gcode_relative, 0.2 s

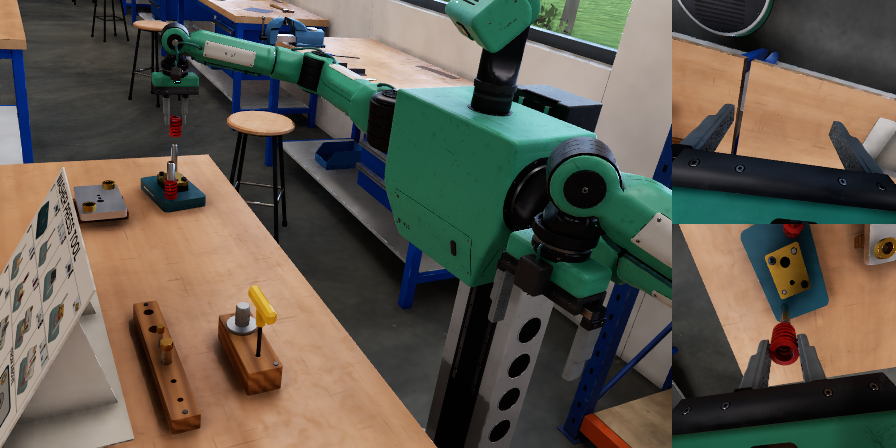R 380 -778 1070, 0 0 -100, 99 -11 0, 30. L 333 416 1172, 0 0 -100, 0 100 0, 110. Base. Camera 893 802 1592, -50 -75 -43, -85 51 11

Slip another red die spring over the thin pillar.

T1 G91 G1 X0.8 Y-2.0 Z-9.1 A0.0 B0.0 C0.0 S0.3
